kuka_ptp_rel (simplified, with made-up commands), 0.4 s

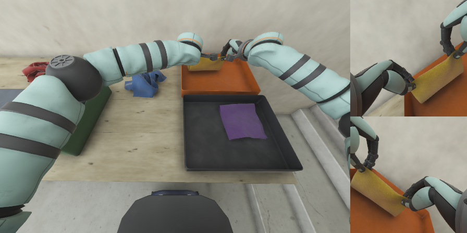R joints 77 62 -48 91 56 -56 73, 737 -216 900, 40 20 -89, 91 -1 41, 1, tips 14 34 103, 17 47 104, 3 48 104. L joints 108 23 -79 65 52 -65 108, 737 -90 902, 40 -23 -89, -91 -2 -41, 1, tips 13 -33 103, 17 -46 105, 3 -48 105. Torso joints 116. Base. Head 0 40. Camera 234 -1 1203, 53 0 -85, 0 -100 0

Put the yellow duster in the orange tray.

R: PTP_REL {A1 -0.36, A2 0.36, A3 -0.14, A4 0.85, A5 0.20, A6 -0.72, A7 0.36}
R: GRIP(0.3)
L: PTP_REL {A1 -0.59, A2 0.43, A3 -0.05, A4 1.72, A5 -0.70, A6 -0.99, A7 1.42}
L: GRIP(0.0)
